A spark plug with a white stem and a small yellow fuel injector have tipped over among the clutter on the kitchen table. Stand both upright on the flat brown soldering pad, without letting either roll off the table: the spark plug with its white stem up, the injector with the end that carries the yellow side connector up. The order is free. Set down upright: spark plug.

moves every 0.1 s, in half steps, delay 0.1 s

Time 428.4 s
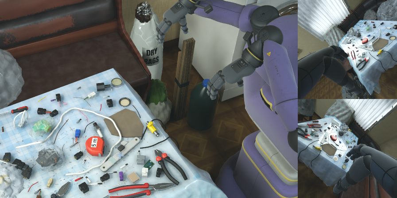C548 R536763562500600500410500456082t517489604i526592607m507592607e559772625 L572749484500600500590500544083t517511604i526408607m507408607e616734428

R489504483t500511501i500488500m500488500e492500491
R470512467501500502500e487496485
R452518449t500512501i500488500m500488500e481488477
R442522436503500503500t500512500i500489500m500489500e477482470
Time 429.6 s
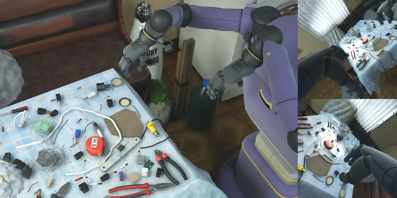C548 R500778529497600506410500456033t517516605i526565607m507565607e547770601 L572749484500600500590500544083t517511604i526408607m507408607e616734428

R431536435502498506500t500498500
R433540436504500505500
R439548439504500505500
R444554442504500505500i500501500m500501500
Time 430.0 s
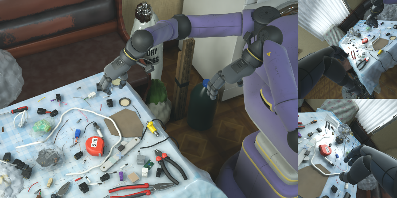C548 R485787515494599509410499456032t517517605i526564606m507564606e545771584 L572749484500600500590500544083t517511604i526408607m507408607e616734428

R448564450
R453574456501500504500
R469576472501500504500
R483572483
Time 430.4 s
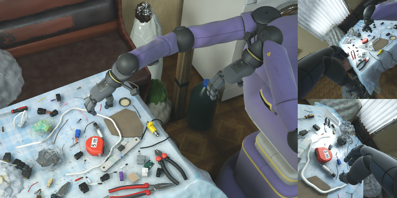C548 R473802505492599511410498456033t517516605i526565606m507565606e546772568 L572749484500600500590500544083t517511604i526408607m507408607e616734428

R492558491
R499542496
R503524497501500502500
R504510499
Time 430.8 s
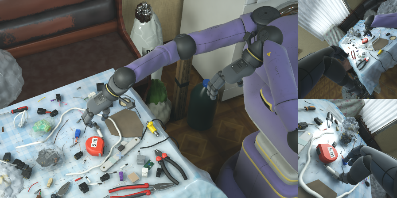C548 R471813503491599511410497455033t517516605i526565606m507565606e548777563 L572749484500600500590500544083t517511604i526408607m507408607e616734428

R504502499
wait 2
R504496502
R504498502
R508510501
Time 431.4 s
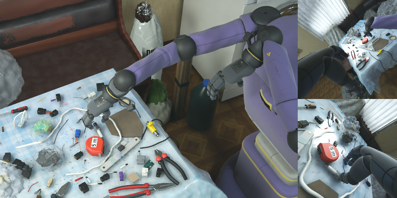C548 R471815502491599512410497456033t517516605i526565606m507565606e548778562 L572749484500600500590500544083t517511604i526408607m507408607e616734428

R510522499499500498500
R512536498
R510544497
R510538497
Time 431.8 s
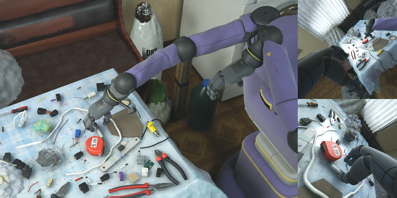C548 R472820502492599511410498456033t517516605i526565606m507565606e549780563 L572749484500600500590500544083t517511604i526408607m507408607e616734428

R509524498
R509514495
R509508492
R508502491
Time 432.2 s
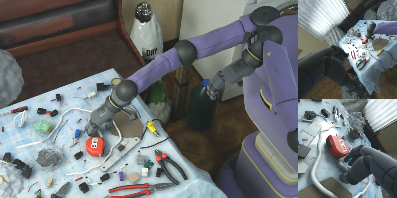C548 R474826501492599511410498456033t517516605i526565606m507565606e550784562 L572749484500600500590500544083t517511604i526408607m507408607e616734428

R506498492
hold
R504496499
hold
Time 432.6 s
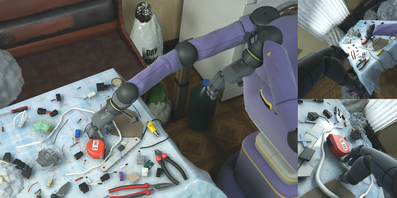C548 R474827499492599511410498456033t517516605i526565606m507565606e550784561 L572749484500600500590500544083t517511604i526408607m507408607e616734428

R503496500
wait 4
R506494501
R507492502
hold
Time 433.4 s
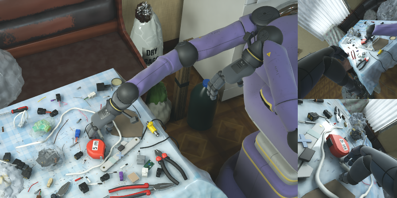C548 R474827499492599511410498456033t517516605i526565606m507565606e550784561 L572749484500600500590500544083t517511604i526408607m507408607e616734428

hold
Rt500502500i500498500m500498500
Rt500505500i500495500m500495500
hold
Rt500504500i500495500m500495500
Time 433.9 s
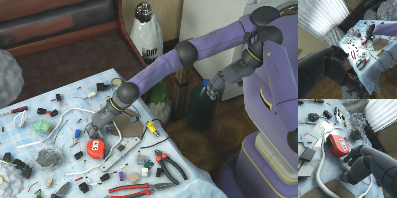C548 R475827499492599511410498456028t517518605i526562606m507562606e550784561 L572749484500600500590500544083t517511604i526408607m507408607e616734428

Rt500503500i500495500m500495500
Rt500503500i500495500m500495500
Rt500503500i500495500m500495500
Rt500504500i500495500m500495500
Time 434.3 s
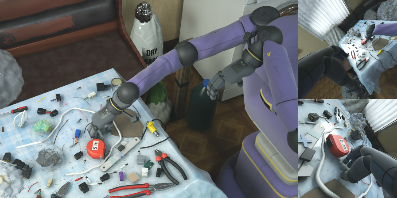C548 R475827499492599511410498456018t517522605i526556606m507556606e550784561 L572749484500600500590500544083t517511604i526408607m507408607e616734428

Ri500495500m500495500
Rt500504500i500495500m500495500
Rt500504500i500495500m500495500
Rt499500500i500495500m500501500
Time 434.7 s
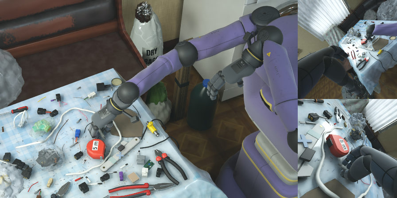C548 R475827499492599511410498456010t517525606i526551607m507551607e550784561 L572749484500600500590500544083t517511604i526408607m507408607e616734428

Rt500502500i500498500m500499500
Rt501516495i500490495m500495497
Rt503529488i500482490m500490495
Rt504535482i500477485m500487493
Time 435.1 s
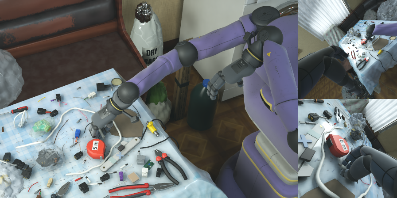C548 R475827499492599511410498456007t517527606i526549606m507549607e550784561 L572749484500600500590500544083t517511604i526408607m507408607e616734428

hold
Ri500477486m500486494
R504486502
R505468503m500486493
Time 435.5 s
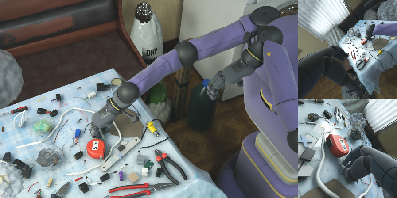C548 R475826499492599511410498456004t517529605i526549606m507549606e550784561 L572749484500600500590500544083t517511604i526408607m507408607e616734428

R507458505492502499500
R512456508482506500500e493498535
R516460513473510499500e493506548 L503498500
R517462514467512498500e497514552
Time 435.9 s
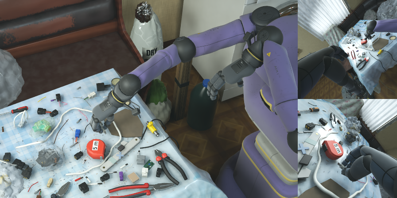C548 R476818501492600503409494459003t516529605i526548606m507548606e549783566 L572749484500600500590500544083t517511604i526408607m507408607e616734428

R517466517466512497500
R515468518466512497500
R517470520467514498500
R519472520467514498500
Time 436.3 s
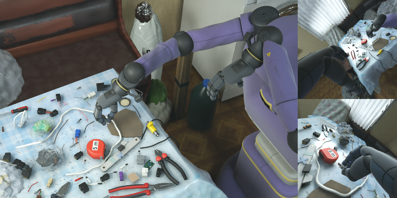C548 R479812504494597478405487470003t516529605i526548606m507548606e548787579 L572750484501600500590500544083t517511604i526408607m507408607e616734428

R524474522466512497500
R525478524466512497500
R525482524466512497500
R525486524466512500500
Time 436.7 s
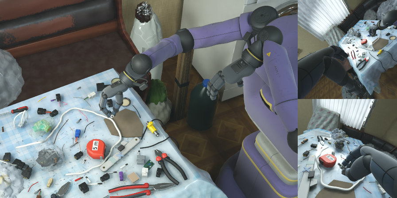C548 R484807508492589455403483483003t516529605i526548606m507548606e551793590 L572750484500600500590500544083t517511604i526408607m507408607e616734428

R525488526467514498500
R525490526466514497500
R525492526466512497500
R526496525467512498500
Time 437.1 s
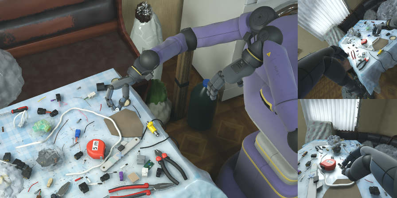C548 R488805513489575435402483498003t516529605i526548606m507548606e557800600 L572750484500600500590500544083t517511604i526408607m507408607e616734428

R526496525467512498500t506531483e534532534
R526498522466512497500e536532527
R525502521465512498500e541538521
R524506519466512500500t506530485m500488494
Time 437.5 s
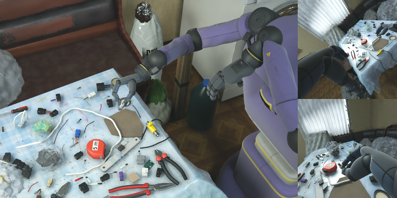C548 R493804518483557420402486511000t517535603i526545605m507545605e565807608 L572749484501600500590499544083t517511604i526408607m507408607e616734428

R523510518467514498500t504521489i500484490m500493497
R521510516466514497500t500491505i500505503m500505503
R496494493511494501500t500496505i500502503m500502503
Rt500497503
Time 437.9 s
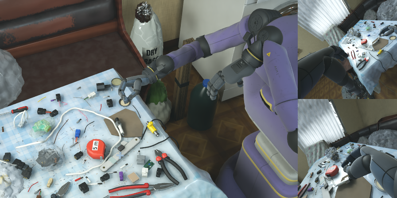C548 R497807521477539411403492521000t517537603i526544605m507544605e576817610 L572750484501600500590499544083t517511604i526408607m507408607e616734428

Rt500502500i500498499m500499500
Rt502518492i500487493m500492496
Rt504529484i500479487m500488494
R500496497504500502500t504526486i500482489m500490495
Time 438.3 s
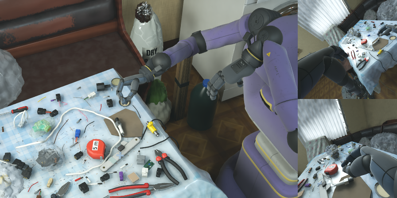C548 R495805520480548414402488516000t517538605i526543606m507543606e570812611 L572750484501600500590500544083t517511604i526408607m507408607e616734428

R499494493511498501500t502508495i500497496m500503499
R497492487518494500500t500486501i500515500m500518501
R497492484527492501500t500476502i500520501m500522502
R496494483534492500500t500477502i500519501m500518501
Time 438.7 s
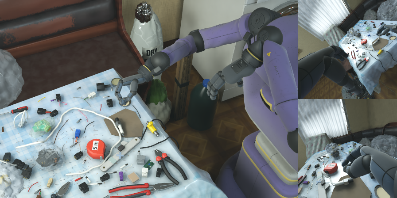C548 R494805518482556419402486512000t517536604i526550605m507550605e568810610 L572750484500600500590500544083t517511604i526408607m507408607e616734428

R497494484536490499500m500511500
R498492486534490500500t500494500m500504500
R497494487534490500500
R497496484534490500500
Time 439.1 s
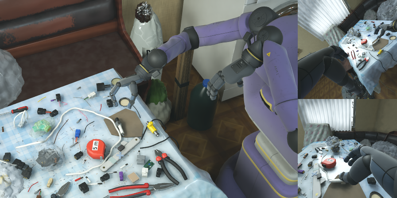C548 R493805516487575435401484501032t517516605i526564606m507564606e560802606 L572750484500600500590500544083t517511604i526408607m507408607e616734428

R496496485534490500500
R497496487534490500500
R498498488534490500500
R497500487535490502500
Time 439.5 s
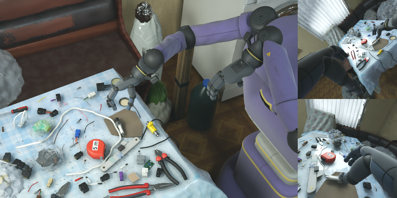C548 R492805513491589455402485489033t517516606i526564606m507564606e555796599 L572750484500600500590500544083t517511604i526408607m507408607e616734428

R498500486535490502500
R498500486534490500500
R498502488534490500500
R498504488534490500500
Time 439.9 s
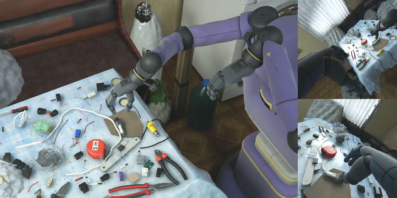C548 R491806511493598479403489478033t517516606i526564606m507564606e550791591 L572750484500600500590500544083t517511604i526408607m507408607e616734428

R497506487534490500500
R500506487533492502500
R501508489530492501500
R501512492521494501500
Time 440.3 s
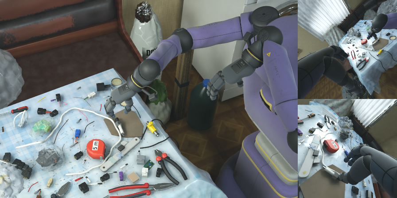C548 R490808509493600504405494469033t517516606i526564606m507564606e548786582 L572750484500600500590500544083t517511604i526408607m507408607e616734428

R501518494513496500500
R501518494506498501500e500498487
R502510496
R503502500
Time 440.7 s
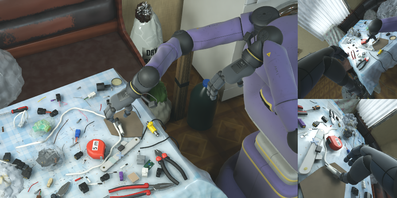C548 R490812507493599513406497466033t517516606i526564606m507564606e548785578 L572750484500600500590500544083t517511604i526408607m507408607e616734428

hold
hold
hold
R509506498498500507500t500506500i500495500m500495500
R515516496496500517500
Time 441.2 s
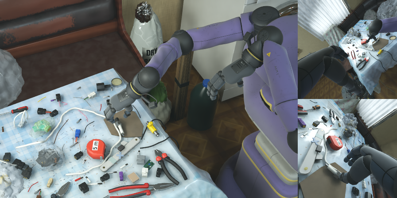C548 R490813508493599512406497466033t517516606i526564606m507564606e548785578 L572750484500600500590500544083t517511604i526408607m507408607e616734428

R516520494494500524500i500495500m500495500
R516520494491500526500m500499500
R515520493489498527500t501514497i500491497m500495499
R513524494491498526500t500505499i500496499m500498500
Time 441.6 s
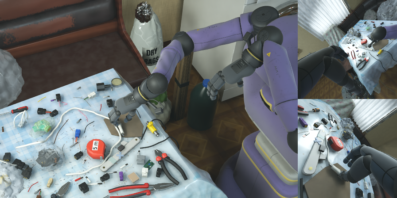C548 R493817506477597507408481467022t517521606i526559606m507559606e550790582 L572750484500600500590500544083t517511604i526408607m507408607e616734428

R509526495494500518500t501516495i500488496m500494498
R505522496t499494501i500502501m500502501
R500516497
R499512498
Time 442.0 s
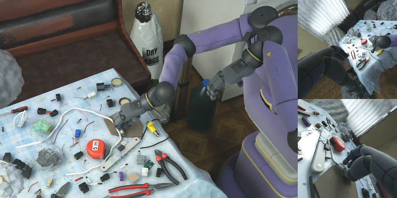C548 R494823505465594502411467468005t518533603i526553605m507553605e552796585 L572750484500600500590500544083t517511604i526408607m507408607e616734428

R499508498
R500504497
R502502499
Rt501499501
